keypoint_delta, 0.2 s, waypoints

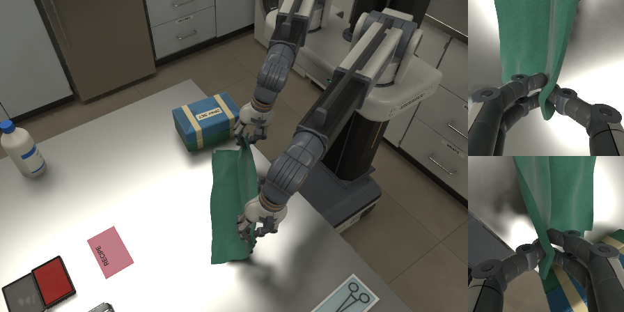R 31 854 759, -25 97 -1, -97 -25 -3, 0, tips 0 -6 143, 12 7 146, -12 6 145. L 40 854 461, -25 97 -1, 97 25 3, 0, tips 0 6 143, 12 -7 145, -12 -7 145. Camera 1810, 0 77 64, 100 0 0

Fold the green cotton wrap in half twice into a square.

R530531501499500501490497501t500508496i500492497m500494498 L531531500499499500490496500t500493497i500504498m500506498
